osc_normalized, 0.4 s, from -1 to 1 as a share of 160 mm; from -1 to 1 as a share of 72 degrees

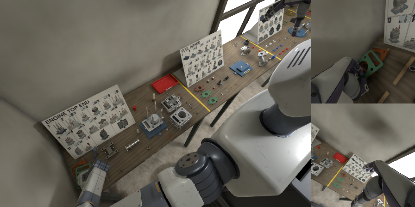R 275 -358 622, 0 0 -100, 100 0 0, 96, tips 15 -12 123, 21 106 124, 4 106 125, -13 107 122, -28 104 102. L 380 575 24, 0 0 -100, -31 -95 0, 2, tips 17 -34 106, 18 -57 108, 7 -44 66, -10 -42 59, -22 -41 53. Base. Camera 87 344 950, 44 -31 -84, -58 -82 0

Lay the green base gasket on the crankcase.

[0.000, 0.000, 0.000, 0.000, 0.000, 0.000, -1.00, 0.000, 0.000, 0.000, 0.000, 0.000, 0.000, 0.000, 0.000, 0.000, 0.000, 0.000, 0.000, 0.000, 0.000, 0.000, 0.001, -0.006, 0.079, 0.000, 0.000, 0.000, 1.00, 0.000, 0.000, 0.000, 0.000, 0.000, 0.000, 0.000, 0.002, 0.009, 0.000, 0.000, 0.000, 0.000, 0.000, 0.000, 0.000, 0.000, 0.000]
